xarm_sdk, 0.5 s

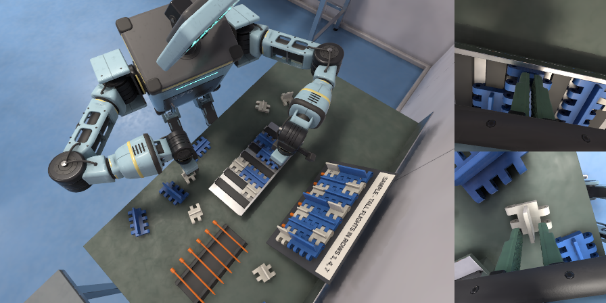R 375 -162 57, 0 -1 -100, -100 -10 0, 24. L 525 156 80, -1 -1 -100, 34 -94 0, 5. Base. Camera 762 -196 962, -38 20 -90, 48 88 -1
right.set_servo_cartesian([375.1, -162.1, 56.8, 179.9, -0.6, -84.3])
right.set_gripper_position(184)
left.set_servo_cartesian([524.7, 155.6, 79.7, 179.7, 0.6, 19.7])
left.set_gripper_position(39)
base.move(0.0, 0.0, 0.0)

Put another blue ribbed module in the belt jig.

right.set_servo_cartesian([375.1, -162.2, 46.2, 179.9, -0.6, -84.4])
left.set_servo_cartesian([524.6, 155.5, 70.0, 179.8, 0.7, 19.7])
left.set_gripper_position(1)
base.move(-0.2, -0.2, 0.0)
